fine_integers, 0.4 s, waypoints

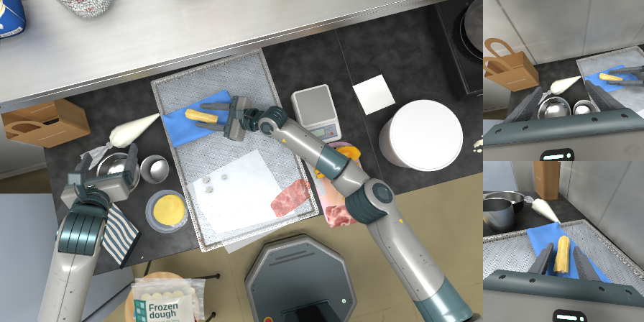R 863 223 34, 41 77 -50, 88 -47 0, 52. L 770 464 222, 70 -3 -72, -5 -100 0, 110. Camera 588 154 965, 10 -2 -99, -25 -97 -1
86306,22340,3379,-20077,-12091,-11659,5230,77015,46354,22185,28963,-694,11762,11023

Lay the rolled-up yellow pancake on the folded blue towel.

85991,21677,4815,-20077,-12090,-11659,5230,77005,46370,22184,28960,-693,11764,11023
